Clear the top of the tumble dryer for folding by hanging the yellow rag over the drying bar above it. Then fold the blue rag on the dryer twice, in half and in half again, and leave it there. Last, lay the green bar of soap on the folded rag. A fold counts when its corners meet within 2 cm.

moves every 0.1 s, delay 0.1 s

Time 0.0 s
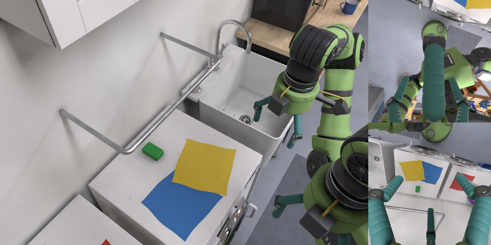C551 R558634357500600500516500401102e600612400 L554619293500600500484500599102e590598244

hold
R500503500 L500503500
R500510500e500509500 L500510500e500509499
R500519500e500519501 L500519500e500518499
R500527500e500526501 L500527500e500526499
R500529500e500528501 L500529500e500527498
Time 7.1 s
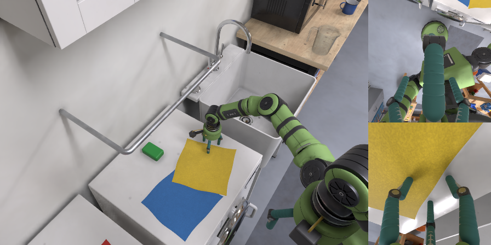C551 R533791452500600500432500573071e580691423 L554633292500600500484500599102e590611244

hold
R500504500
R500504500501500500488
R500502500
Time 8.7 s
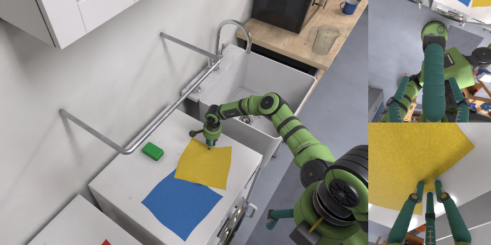C551 R533790452500600500432500573024e580691423 L554633292500600500484500599102e590611244

hold
hold
R500503500501500500490
R500503500501500500490
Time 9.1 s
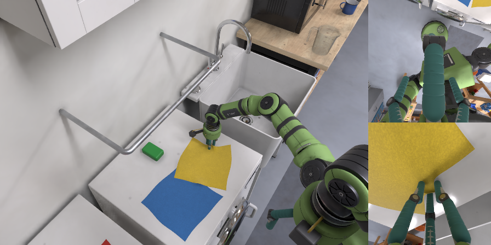C551 R533790452500600500431500573020e580691423 L554633292500600500484500599102e590611244

R500503500500500500496
hold
R501502500500500500495
R501503500500500499495
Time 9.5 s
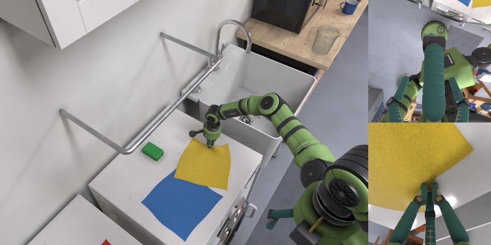C551 R533790452500600500431500573008e580691423 L554633292500600500484500599102e590611244

hold
hold
hold
R501503500500500500500
hold
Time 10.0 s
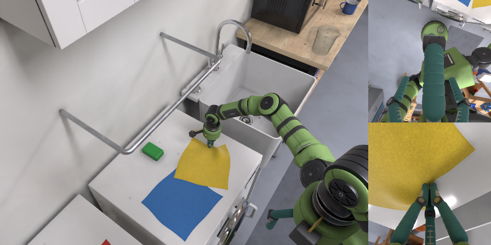C551 R533790452500600500431500573005e580691423 L554633292500600500484500599102e590611244

hold
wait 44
R500500499
R499487494500499499500
R498472486500498499500
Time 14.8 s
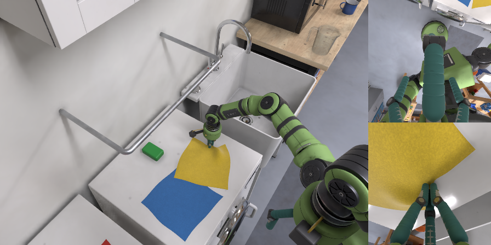C551 R533790452500600500432500573005e580691423 L554633292500600500484500599102e590611244

R497458474500494500500
R499454461500489500500
R502453454500485501500
R506454454500484500500e525466501
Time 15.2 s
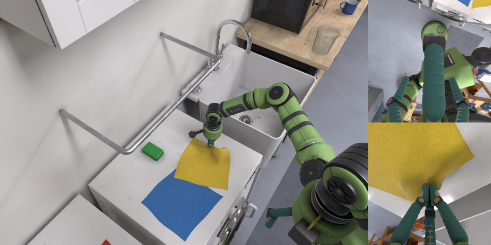C551 R532776442500600500426500567005e585681425 L554633293500600500484500599102e590611244

R511453460501482501500
R515451465501480501500
R519448471501478501500
R519444475501478501500
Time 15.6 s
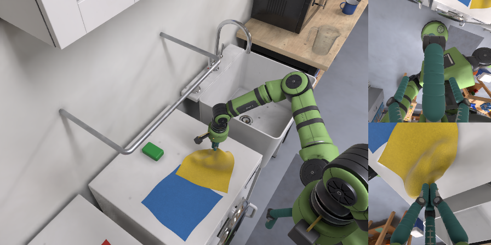C551 R536760428498600502413497549005e595668425 L554633293500600500484500599102e590611244

R515440480502478501500
R510438486503479501500
R504436492503479501500
R499436497504480501500
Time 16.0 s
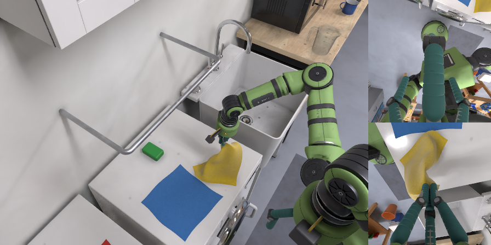C551 R541739422496600505403494524004e606655421 L554633293500600500484500599102e590611244

R496435499504480502500
R495435500504481502500
R496434500504481502500
R496434499504481502500
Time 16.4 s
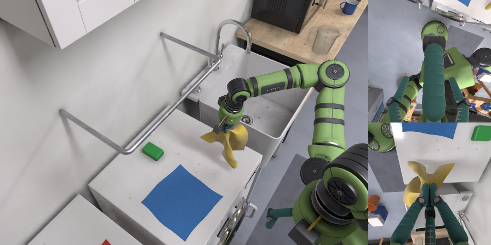C551 R540716421492599509400491501004e613650417 L554633293500600500484500599102e590611244

R495434499504481502500
R494435500504481502500
R492435502505480502500
R489437504505481502500
